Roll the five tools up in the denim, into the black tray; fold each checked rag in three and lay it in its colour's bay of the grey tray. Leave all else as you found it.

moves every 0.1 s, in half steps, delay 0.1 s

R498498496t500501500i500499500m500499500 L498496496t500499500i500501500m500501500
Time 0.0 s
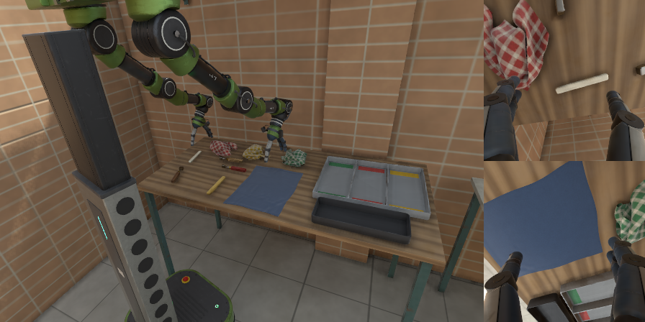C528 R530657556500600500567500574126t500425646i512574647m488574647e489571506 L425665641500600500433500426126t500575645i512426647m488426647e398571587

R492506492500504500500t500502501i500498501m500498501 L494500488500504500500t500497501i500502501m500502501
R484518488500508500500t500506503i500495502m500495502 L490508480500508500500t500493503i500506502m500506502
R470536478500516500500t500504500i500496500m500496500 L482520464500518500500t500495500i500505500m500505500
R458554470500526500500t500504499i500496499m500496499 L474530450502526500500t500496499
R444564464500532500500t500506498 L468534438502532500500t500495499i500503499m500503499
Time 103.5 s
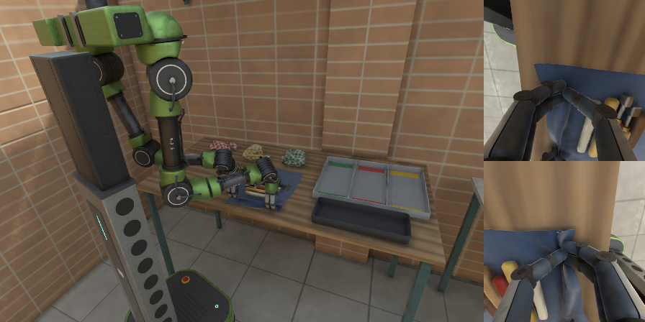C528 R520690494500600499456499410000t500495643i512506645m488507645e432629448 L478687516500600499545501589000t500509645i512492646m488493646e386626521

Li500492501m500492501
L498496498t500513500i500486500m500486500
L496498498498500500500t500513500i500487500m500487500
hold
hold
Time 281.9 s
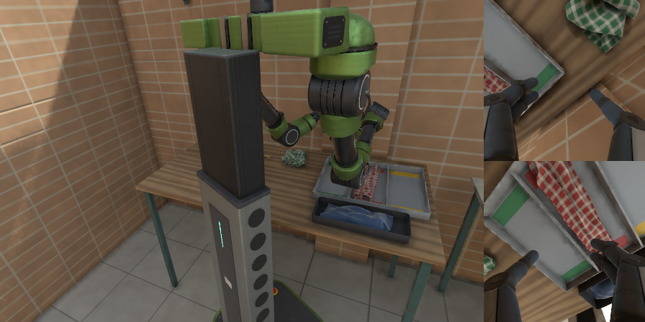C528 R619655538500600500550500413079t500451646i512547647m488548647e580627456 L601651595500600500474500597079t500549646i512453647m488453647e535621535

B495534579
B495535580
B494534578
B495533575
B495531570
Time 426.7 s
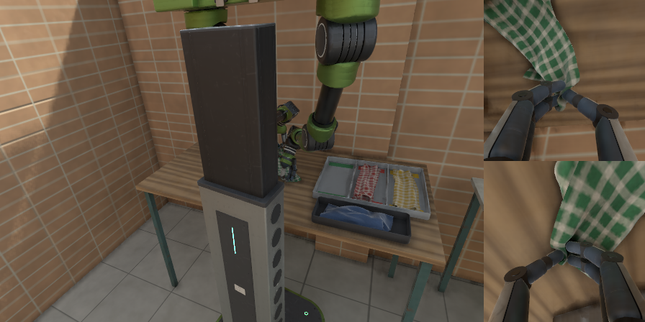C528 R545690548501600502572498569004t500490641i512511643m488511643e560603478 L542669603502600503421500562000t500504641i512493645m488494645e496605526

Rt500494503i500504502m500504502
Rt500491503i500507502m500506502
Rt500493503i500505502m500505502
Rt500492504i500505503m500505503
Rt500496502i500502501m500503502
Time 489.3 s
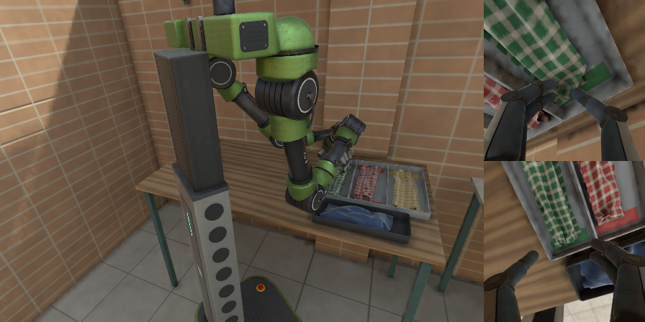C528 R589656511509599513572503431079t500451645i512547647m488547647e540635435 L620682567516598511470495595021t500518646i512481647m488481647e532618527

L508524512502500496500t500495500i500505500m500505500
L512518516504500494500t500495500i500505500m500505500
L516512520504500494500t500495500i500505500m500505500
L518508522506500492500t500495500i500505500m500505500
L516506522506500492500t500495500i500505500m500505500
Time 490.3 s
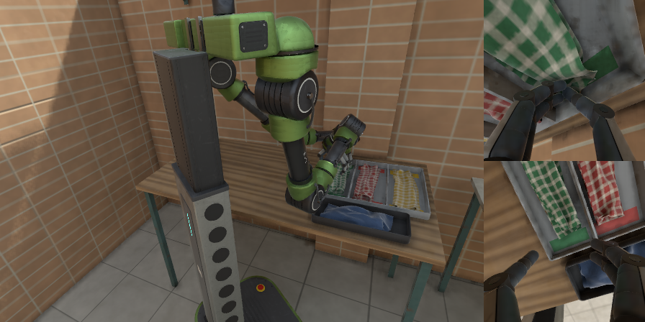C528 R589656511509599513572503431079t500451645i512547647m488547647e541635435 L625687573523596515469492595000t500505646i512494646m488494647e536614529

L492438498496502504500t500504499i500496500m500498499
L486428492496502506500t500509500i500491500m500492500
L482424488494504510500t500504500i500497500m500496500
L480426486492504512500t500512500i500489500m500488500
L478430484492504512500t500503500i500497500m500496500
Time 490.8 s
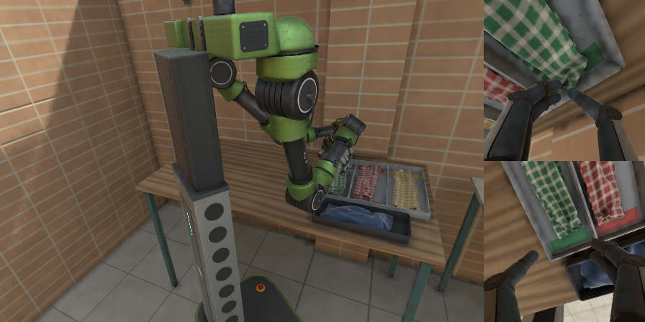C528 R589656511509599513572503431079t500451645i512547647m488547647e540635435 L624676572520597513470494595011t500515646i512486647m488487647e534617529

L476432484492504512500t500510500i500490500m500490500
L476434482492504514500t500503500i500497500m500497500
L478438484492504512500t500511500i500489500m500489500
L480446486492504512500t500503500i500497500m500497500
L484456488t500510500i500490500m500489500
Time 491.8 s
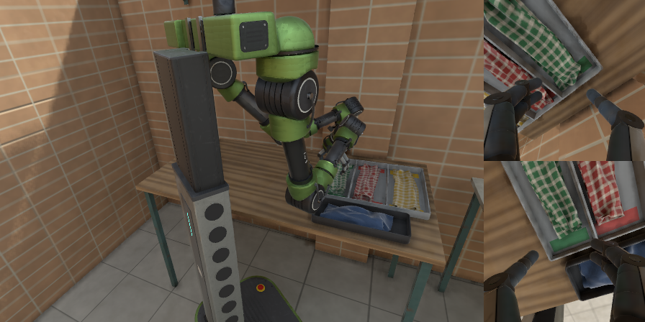C528 R589656511509599513572503431079t500451645i512547647m488547647e540635435 L618657568508600504475499597076t500547646i512455647m488455647e534616529

hold
hold
R502510504498498502500t500502500i500499500m500499500
R508526510496496502500t500508500i500494500m500494500
R516546520494492504500t500506500i500495500m500495500
R524562528492490504500t500508500i500492500m500492500
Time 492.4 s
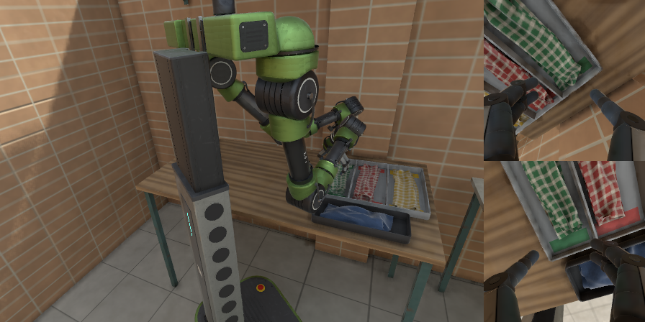C528 R589658512508599513573503431075t500453645i512546647m488546647e541635435 L617657567508600504474499597079t500549646i512453647m488453647e534616529

R528572532490488504500t500511500i500488500m500488500
R530576536490486506500t500505500i500496500m500496500
R530578536490486506500t500514498i500490499m500490499
R530576534490486506500t500505500i500495500m500495500
R522564524492488504500t500501500
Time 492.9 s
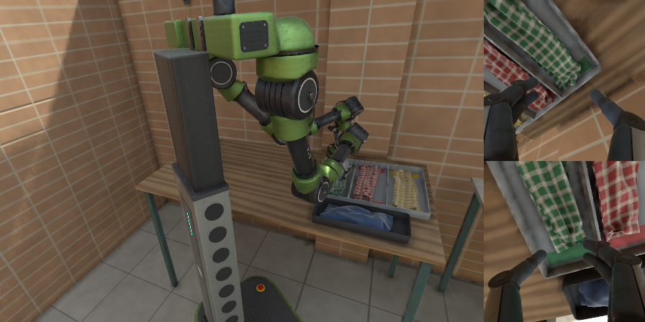C528 R595672518503600506578501437053t500465645i512535647m488535647e547632442 L618657568508600504474499597079t500549646i512453647m488453647e534616529

R512550512t500510499i500491499m500491499
R504538504498494500500t500503500i500497500m500497500
R500534500t500504500i500495500m500495500
R498532500500496500500t500503500i500496500m500496500
R498530500t500513497i500490498m500489498
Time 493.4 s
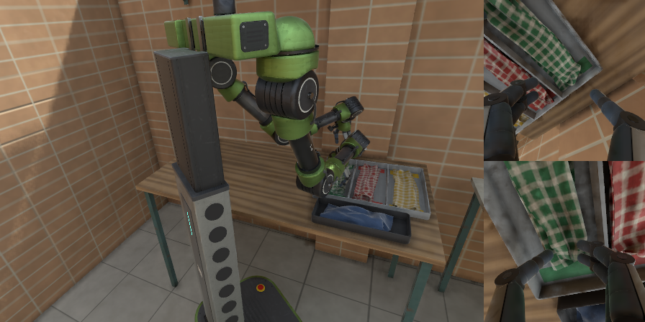C528 R598682521501600502582501442036t500474645i512527646m488527646e551629447 L618657568508600504474499597079t500549646i512453647m488453647e534616529

R500526500498498500500t500502500i500498500m500498500
R500520500t500497502i500501501m500501501
R498512496t500493502
R494506492500498500500
R492502488
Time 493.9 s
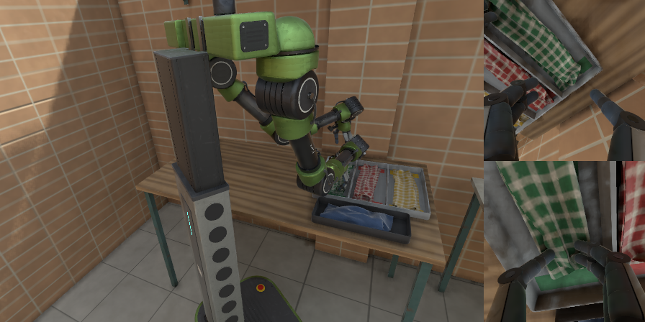C528 R598688521501600502582500443030t500476645i512523647m488523647e552629448 L618657568508600504474499597079t500549646i512453647m488453647e534616529

R490500484i500501500m500501500
R488500482t500499500
R488500480
R488500480m500501500
R488498480
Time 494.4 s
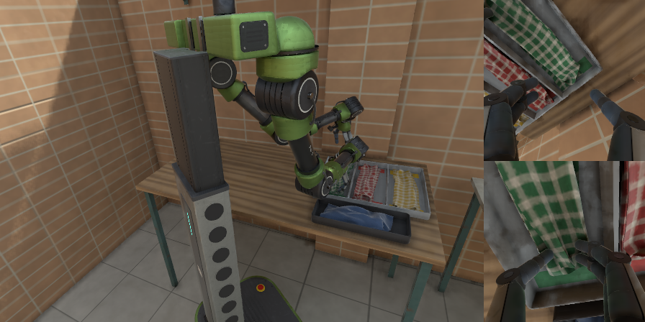C528 R596688519501600502583500444032t500475645i512524647m488524647e550630445 L617657568508600504474499597079t500549646i512453647m488453647e534616529

R490500482m500502500
R492498486
R494488490502502500500
R494474494502504498500t500498500i500502500m500503500
R496456494504506498500m500502500
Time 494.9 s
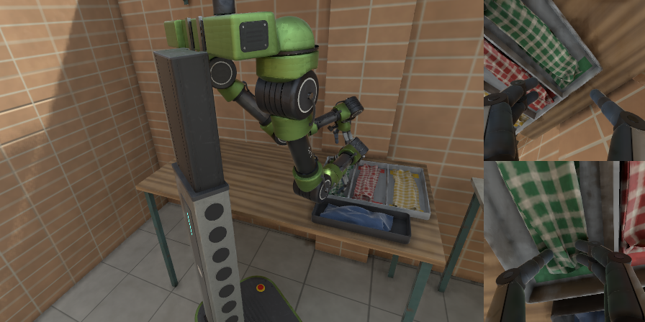C528 R594687515501600502583501444033t500474645i512524647m488525646e548632442 L618657568508600504474499597079t500549646i512453647m488453647e534616529

R494440494506508496500t500496500i500505500m500504500
R492432492508510496500t500495500i500505500m500504500
R488428490508512496500
R484426488508512496500t500492500i500508500m500508500
R482428486508514496500t500496500i500504500m500504500
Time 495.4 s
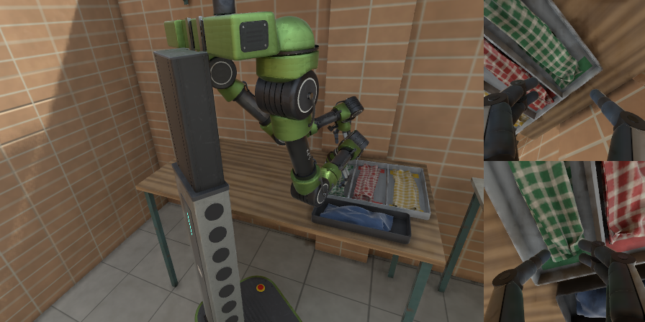C528 R594677514503600506579501439043t500469645i512530647m488530646e545633440 L618657568508600504474499597079t500549646i512453647m488453647e534616529

R482428484508516496500t500489500i500511500m500511500
R484430484508516496500t500496500i500504500m500503500
R484436486508514498500t500490500i500511500m500510500
R486442488506512498500t500497500i500504500m500503500
R488456490506510498500t500492500i500509500m500509500
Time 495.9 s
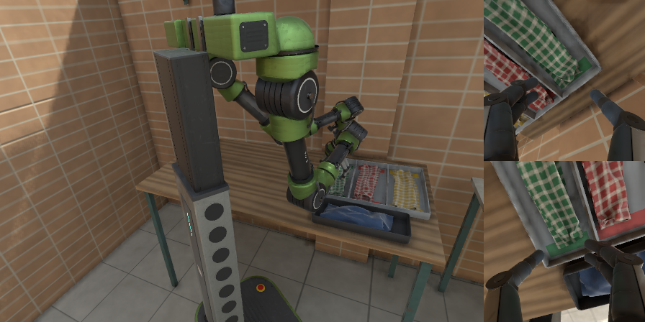C528 R591663512507599511573503432062t500460645i512539647m488539647e542635436 L617657567508600504474499597079t500549646i512453647m488453647e534616529

R490466494t500494500
R492478496
hold
hold
hold
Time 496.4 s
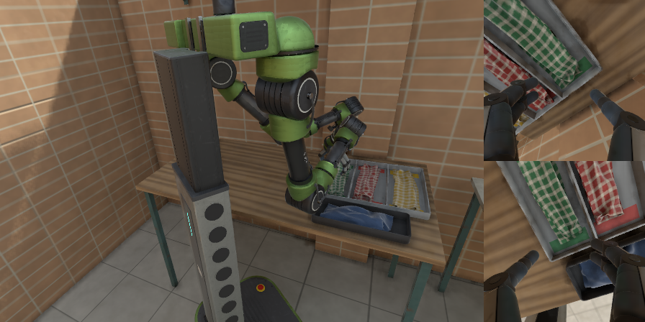C528 R589656511508599513570504428078t500452645i512547647m488547647e540636434 L618657567508600504474499597079t500549646i512453647m488453647e534616529

hold
R494496490500504500500t500498500i500502500m500502500 L480496498t500502500i500498500m500498500
R490490478502506500500t500496500i500504500m500505500 L458492498t500504500i500495500m500495500
R482484460502508498500t500494500i500506500m500506500 L428486496502502498500t500506500i500494500m500494500
R476480446504510498500t500496500i500504500m500504500 L404480494t500504500
R472476438504512498500t500493500i500507500m500507500 L388476492504502498500t500507500i500493500m500493500
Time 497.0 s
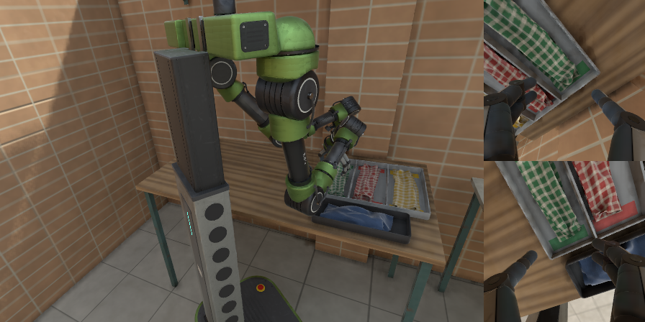C528 R588655508509599514568504427086t500448646i512551647m488551647e539636432 L613656567509600504475499597086t500552646i512449647m488449647e530620529

R470476434504514498500t500496500i500504500m500504500 L380474492504502498500t500505500i500495500m500495500
R470476434504514498500t500492500i500508500m500509500 L380476492504502498500t500508500i500492500m500492500
R470478434504514498500t500496500i500504500m500504500 L380478494502504498500t500505500i500495500m500495500
R470476434502512500500t500491500i500509500m500509500 L380480494502504498500t500508500i500492500m500492500
R470476434502512500500t500496500i500505500m500504500 L378480492502504498500t500505500i500495500m500495500
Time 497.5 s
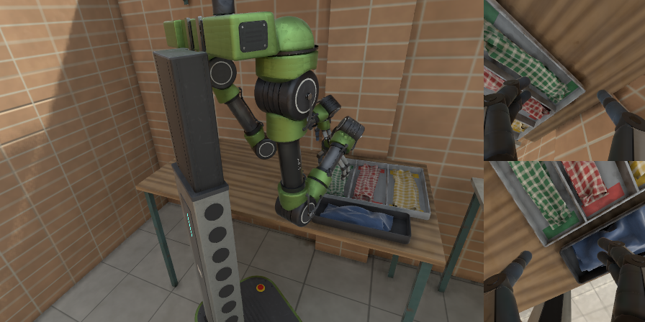C528 R583651495512598516561506421103t500439646i512559647m488560647e530638423 L590651566511599506476497597104t500561646i512440647m488440647e511631525

R470474434504512500500t500491500i500509500m500509500 L378480492504502498500t500508500i500492500m500492500
R468476434504512498500t500496500i500505500m500505500 L380478492t500505500m500495500
R472478440504512498500t500492500i500507500m500508500 L392480494502502498500t500507500i500493500m500493500
R476480448502510498500t500496500m500504500 L406482496502502498500
R482484460502508500500t500495500i500504500m500504500 L426488496t500504500i500496500m500496500
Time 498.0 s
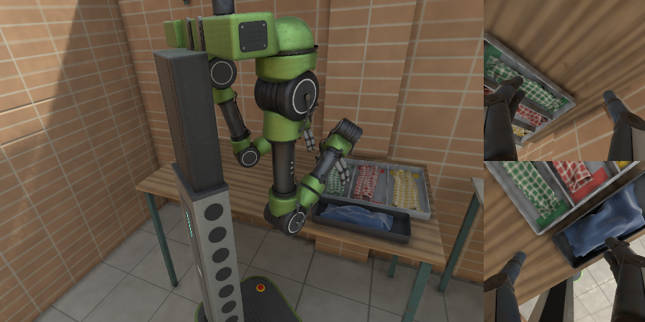C528 R577646483514597518555508417123t500430646i512570647m488570647e520639415 L567647565513599508478495597124t500571646i512430647m488430647e492637521

R486488470500506500500 L444490498
R490494480500504500500 L466494498
hold
hold
hold
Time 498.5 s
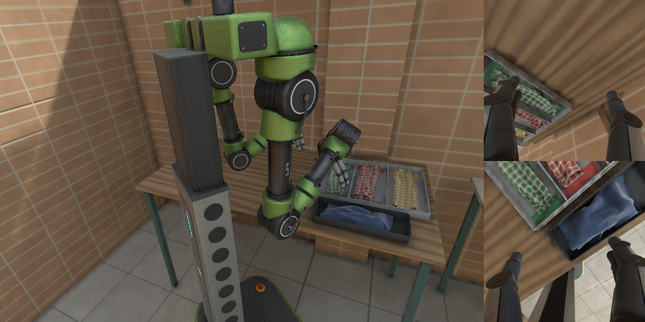C528 R574644477515597518551508414126t500425646i512574647m488574647e516639412 L556646564514599508479495598126t500575646i512426647m488426647e484638519

hold
hold
hold
hold
hold
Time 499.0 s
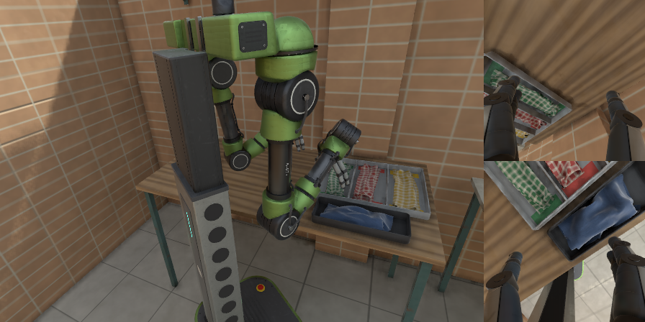C528 R574644477515597518551508414126t500425646i512574647m488574647e516639412 L556646564514599508479495598126t500575646i512426647m488426647e484638519

hold
hold
hold
hold
hold
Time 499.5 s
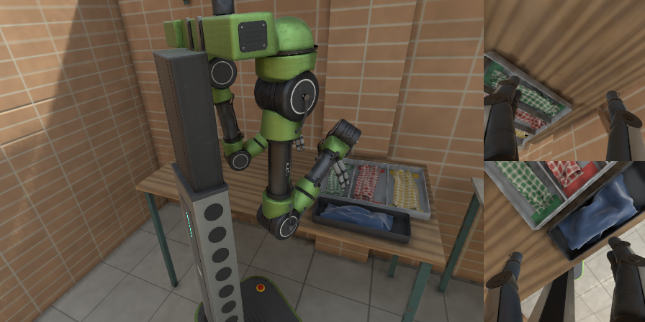C528 R574644477515597518551508414126t500425646i512574647m488574647e516639412 L556646564514599508479495598126t500575646i512426647m488426647e484638519

done
